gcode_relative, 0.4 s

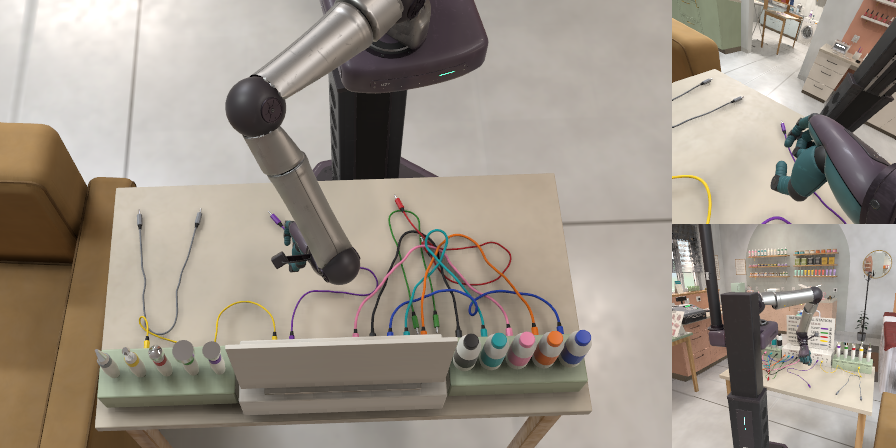R 320 -271 891, -6 -35 -93, -100 4 5, 13, tips 17 28 107, 17 66 108, 7 44 74, -10 40 66, -21 39 60. Base. Camera 1097 -319 2581, -44 8 -90, 22 98 -1

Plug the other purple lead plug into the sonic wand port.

G91 G1 X-42.8 Y8.4 Z-17.1 A-0.7 B-1.4 C-24.8 S12.6
